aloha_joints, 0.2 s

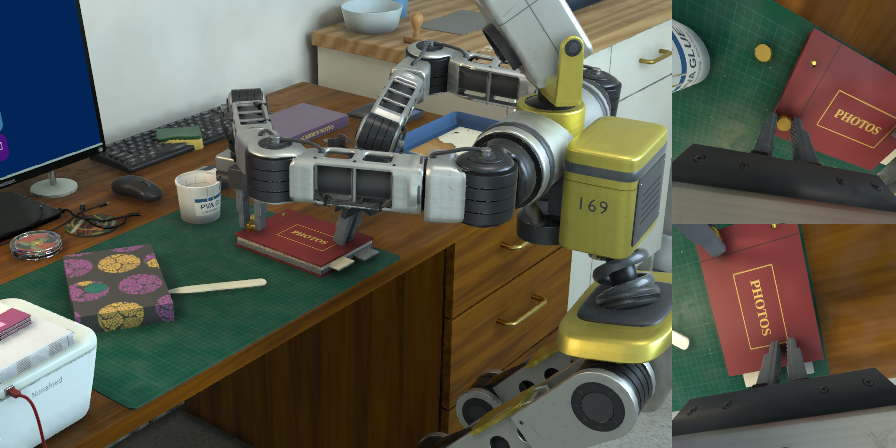R joints 95 -1 -95 104 -105 92 -66, 363 75 41, 34 -5 -94, -15 -99 0, 10. L joints 91 23 -90 74 91 -90 -37, 529 110 44, 0 0 -100, -100 -4 0, 21. Torso joints 231. Base. Camera -524 1561 843, 47 -78 -41, -86 -52 -1
[1.593, 0.403, -1.579, 1.289, 1.591, -1.575, -0.648, 0.19, 1.657, -0.021, -1.665, 1.815, -1.832, 1.598, -1.146, 0.09, 0.231, 0.000, 0.000, 0.000]

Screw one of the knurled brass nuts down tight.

[1.606, 0.403, -1.591, 1.287, 1.605, -1.572, -1.137, 0.00, 1.655, -0.020, -1.667, 1.814, -1.830, 1.597, -1.150, 0.09, 0.228, 0.000, 0.000, 0.000]
